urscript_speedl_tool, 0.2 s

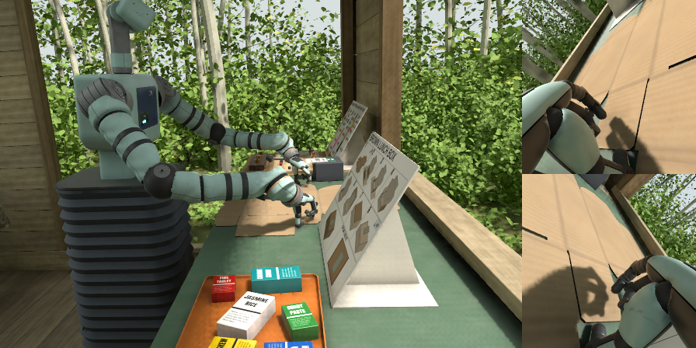R 112 430 1155, 17 97 17, 69 -24 69, 26, tips 12 13 90, 13 66 92, 5 36 62. L 139 429 1553, 14 97 -20, -58 24 78, 26, tips 13 -13 90, 13 -66 91, 5 -36 62. Base. Camera 434, -1 24 97, 100 6 0

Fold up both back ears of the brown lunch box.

speedl(in_tool([0.023, 0.025, 0.007, 0.00, 0.00, 0.00]), a=5) # right
rq_move(172) # right
set_thumb([0.000, 0.000, 0.000]) # right
set_index([0.000, 0.000, 0.000]) # right
set_middle([0.000, 0.000, 0.000]) # right
speedl(in_tool([0.024, -0.030, 0.006, 0.00, 0.00, 0.00]), a=5) # left
rq_move(174) # left
set_thumb([0.000, 0.000, 0.000]) # left
set_index([0.000, 0.000, 0.000]) # left
set_middle([0.000, 0.000, 0.000]) # left
set_base([0.000, 0.000, 0.00])
